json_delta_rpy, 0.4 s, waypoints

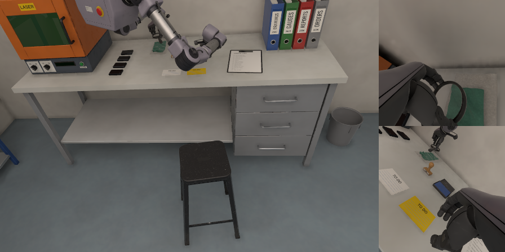R 378 -293 1011, 0 0 -100, 66 75 0, 38, tips 15 20 124, 23 73 126, 5 74 126, -11 40 66, -27 38 60. L 572 305 969, 0 2 -100, -21 -98 -2, 76, tips 15 2 124, 24 -90 125, 5 -88 126, -12 -43 56, -28 -40 50. Base. Camera -797 -1162 1773, 55 50 -67, 61 -79 -9

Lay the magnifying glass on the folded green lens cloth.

{"right": {"position": {"x": -0.1, "y": 0.1, "z": -0.9}, "index": {"index_x": -0.1, "index_y": 0.5, "index_z": -0.3}, "middle": {"middle_x": 0.0, "middle_y": -0.4, "middle_z": 0.5}, "ring": {"ring_x": 0.0, "ring_y": 0.7, "ring_z": 0.0}, "little": {"little_x": 0.0, "little_y": 0.7, "little_z": -0.5}}, "left": {"position": {"x": 11.6, "y": 1.3, "z": -28.0}, "rotation": {"roll": -0.2, "pitch": 0.1, "yaw": -1.3}, "grip": 0.64, "thumb": {"thumb_x": 2.2, "thumb_y": -34.8, "thumb_z": -1.5}, "index": {"index_x": -1.0, "index_y": 17.7, "index_z": -1.0}, "middle": {"middle_x": -1.0, "middle_y": 17.7, "middle_z": -2.9}, "ring": {"ring_x": 0.2, "ring_y": 0.9, "ring_z": -0.1}, "little": {"little_x": 0.4, "little_y": 0.8, "little_z": 0.9}}, "base": {"forward": 0.0, "left": -0.1, "turn_left": 0.0}}
